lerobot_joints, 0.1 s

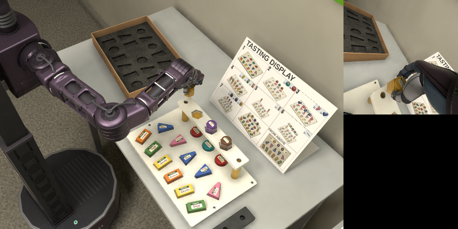R joints 100 92 -96 98 99 -58 -16, 438 -432 178, 1 0 -100, 94 33 1, 31, tips 12 17 104, 20 61 105, 5 61 105, -9 35 47, -18 35 43. Torso joints 692. Base. Camera -208 -1017 1119, 43 45 -78, 72 -69 0
{"j1.pos": 99.8, "j2.pos": 92.2, "j3.pos": -95.5, "j4.pos": 98.1, "j5.pos": 99.4, "j6.pos": -58.0, "j7.pos": -15.9, "grip.pos": 38, "thumb_x.pos": 12.4, "thumb_y.pos": 17.2, "thumb_z.pos": 104.3, "index_x.pos": 19.8, "index_y.pos": 60.7, "index_z.pos": 105.1, "middle_x.pos": 4.9, "middle_y.pos": 60.8, "middle_z.pos": 105.0, "ring_x.pos": -8.7, "ring_y.pos": 35.1, "ring_z.pos": 47.4, "little_x.pos": -18.4, "little_y.pos": 35.5, "little_z.pos": 42.7, "t1.pos": 691.6, "forward.pos": 0.0, "left.pos": 0.0, "turn_left.pos": 0.0}

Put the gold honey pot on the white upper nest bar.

{"j1.pos": 99.0, "j2.pos": 94.4, "j3.pos": -94.4, "j4.pos": 89.5, "j5.pos": 105.5, "j6.pos": -61.1, "j7.pos": -28.5, "grip.pos": 20, "thumb_x.pos": 13.5, "thumb_y.pos": 35.2, "thumb_z.pos": 100.2, "index_x.pos": 19.0, "index_y.pos": 51.3, "index_z.pos": 103.1, "middle_x.pos": 4.7, "middle_y.pos": 51.9, "middle_z.pos": 102.2, "ring_x.pos": -8.9, "ring_y.pos": 35.3, "ring_z.pos": 47.3, "little_x.pos": -18.1, "little_y.pos": 35.5, "little_z.pos": 42.5, "t1.pos": 691.7, "forward.pos": -0.1, "left.pos": -0.2, "turn_left.pos": 0.0}
